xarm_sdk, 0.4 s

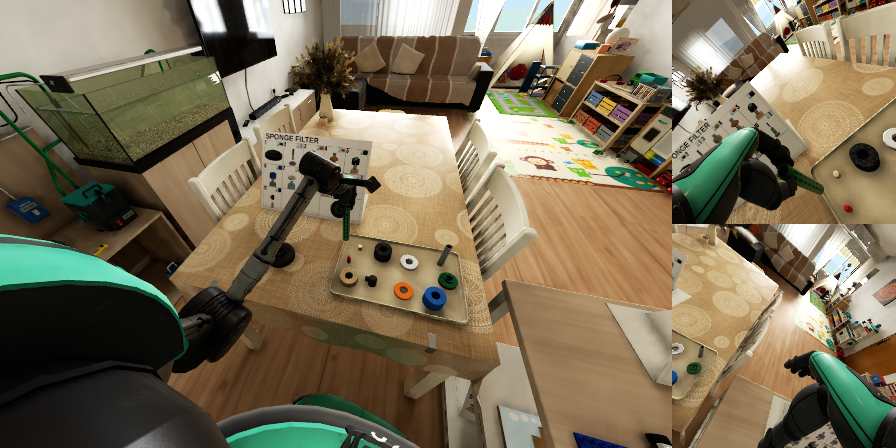R 445 -352 475, 0 0 -100, 100 0 0, 96, tips 15 -12 123, 21 106 124, 4 106 125, -13 107 122, -28 104 102. L 552 200 195, 6 0 -100, -100 -3 -6, 14, tips 15 -30 124, 24 -59 126, 6 -58 126, -10 -41 58, -21 -41 52. Base. Head 23 42. Camera 102 32 614, 64 29 -71, 39 -92 -2
right.set_servo_cartesian([444.6, -352.2, 475.4, 179.9, 0.1, 90.1])
right.set_gripper_position(850)
right.move_thumb(14.9, -12.0, 123.1)
right.move_index(21.1, 105.6, 124.2)
right.move_middle(4.0, 106.2, 125.3)
right.move_ring(-12.5, 106.7, 121.6)
right.move_little(-28.2, 104.4, 102.2)
left.set_servo_cartesian([551.7, 200.4, 194.9, -176.6, -0.3, -88.1])
left.set_gripper_position(122)
left.move_thumb(15.4, -29.7, 124.1)
left.move_index(23.6, -58.6, 125.7)
left.move_middle(6.2, -58.4, 125.7)
left.move_ring(-9.6, -40.7, 57.5)
left.move_little(-21.3, -40.6, 51.6)
base.move(0.0, 0.0, 0.0)
head.move(23.0, 42.0)

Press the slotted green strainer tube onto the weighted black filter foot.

right.set_servo_cartesian([444.5, -351.9, 475.5, 179.9, 0.1, 90.1])
left.set_servo_cartesian([508.1, 286.6, 200.9, -176.9, -0.1, -81.5])
left.set_gripper_position(1)
left.move_thumb(16.4, -43.5, 120.1)
left.move_index(22.2, -51.0, 123.2)
left.move_middle(6.3, -51.4, 121.7)
left.move_ring(-10.4, -41.4, 56.9)
left.move_little(-20.9, -40.4, 51.7)
head.move(22.9, 42.0)
